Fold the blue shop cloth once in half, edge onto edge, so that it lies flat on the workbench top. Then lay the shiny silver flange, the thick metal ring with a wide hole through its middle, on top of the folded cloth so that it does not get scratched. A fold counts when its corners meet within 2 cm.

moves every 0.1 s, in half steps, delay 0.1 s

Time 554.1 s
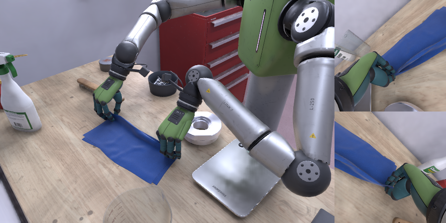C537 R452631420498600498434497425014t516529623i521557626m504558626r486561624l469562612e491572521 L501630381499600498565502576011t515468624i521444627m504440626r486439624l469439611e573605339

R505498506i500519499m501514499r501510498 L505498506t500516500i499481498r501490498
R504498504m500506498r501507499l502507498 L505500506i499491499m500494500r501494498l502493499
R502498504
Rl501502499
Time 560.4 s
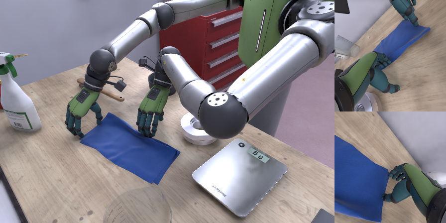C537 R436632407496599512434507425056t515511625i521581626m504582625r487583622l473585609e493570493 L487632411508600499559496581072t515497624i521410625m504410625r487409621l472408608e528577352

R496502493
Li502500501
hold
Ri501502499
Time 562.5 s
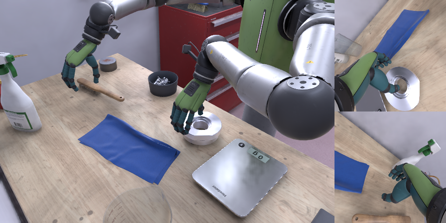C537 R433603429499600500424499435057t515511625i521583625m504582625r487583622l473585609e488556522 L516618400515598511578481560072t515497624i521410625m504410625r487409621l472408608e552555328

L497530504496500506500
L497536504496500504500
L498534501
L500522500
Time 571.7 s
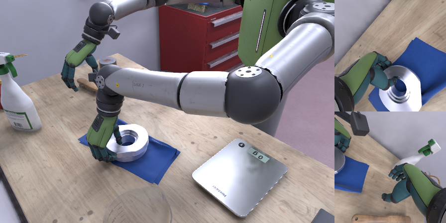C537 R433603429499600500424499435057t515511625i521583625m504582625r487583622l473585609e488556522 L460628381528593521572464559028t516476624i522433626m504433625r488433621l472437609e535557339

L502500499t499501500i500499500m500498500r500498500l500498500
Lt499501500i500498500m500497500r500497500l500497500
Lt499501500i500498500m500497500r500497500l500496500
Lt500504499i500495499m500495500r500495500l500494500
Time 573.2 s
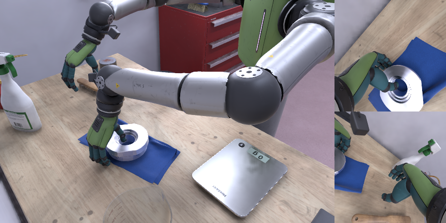C537 R433603429499600500424499435057t515511625i521583625m504582625r487583622l473585609e488556522 L460628381529593522572463559057t515489624i521418625m504417625r488417622l472414609e536557339

L499454498
L500446500499500503500
L504434504496500506500
L510424511492500511500
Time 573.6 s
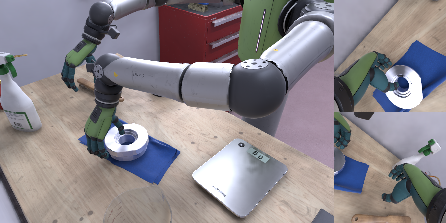C537 R433603429499600500424499435057t515511625i521583625m504582625r487583622l473585609e488556522 L460619381528593522572464559057t515489624i521418625m504417625r488417622l472414609e536552338

L520416517487500515500e513458491
L527414522484500517500e514454493
L524424522486500516500e511462495
L517442516488500512500
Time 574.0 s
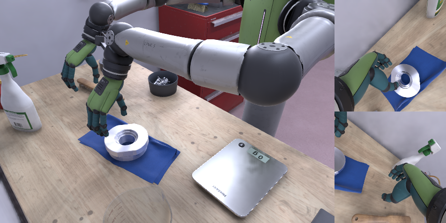C537 R433603429499600500424499435057t515511625i521583625m504582625r487583622l473585609e488556522 L464602384518597514575477562057t515489624i521418625m504417625r488417622l472414609e539544336

L510470506495500507500
L504490503
hold
hold
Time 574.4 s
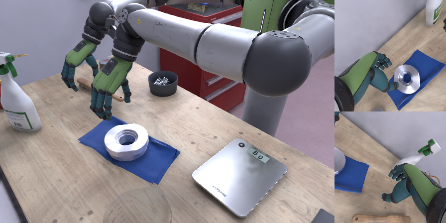C537 R433603429499600500424499435057t515511625i521583625m504582625r487583622l473585609e488556522 L466594386511599509576486563057t515489624i521418625m504417625r488417622l472414609e541541336

hold
hold
hold
hold
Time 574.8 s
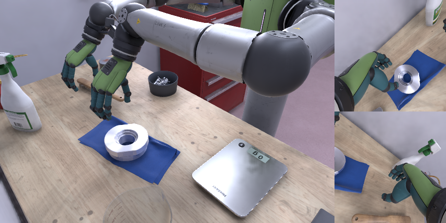C537 R433603429499600500424499435057t515511625i521583625m504582625r487583622l473585609e488556522 L466594386512599509576485563057t515489624i521418625m504417625r488417622l472414609e541541336

hold
hold
hold
hold
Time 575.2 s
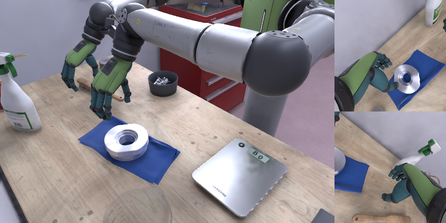C537 R433603429499600500424499435057t515511625i521583625m504582625r487583622l473585609e488556522 L466594386512599509576485563057t515489624i521418625m504417625r488417622l472414609e540541336

done
